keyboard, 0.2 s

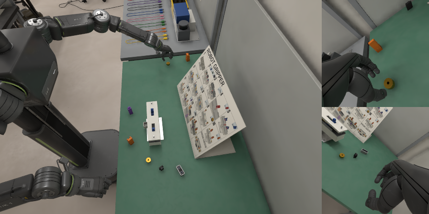R -265 710 134, 0 100 0, 100 0 8, 9, tips 15 24 91, 15 54 91, 5 37 62, -8 34 56, -18 33 50. L -13 856 975, 0 100 0, -89 0 -45, 34, tips 13 -16 104, 20 -63 105, 5 -62 105, -8 -34 56, -18 -33 50. Base. Camera 912, -5 83 56, 100 7 0

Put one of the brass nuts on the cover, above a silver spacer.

L> d3 f11 s3 x1
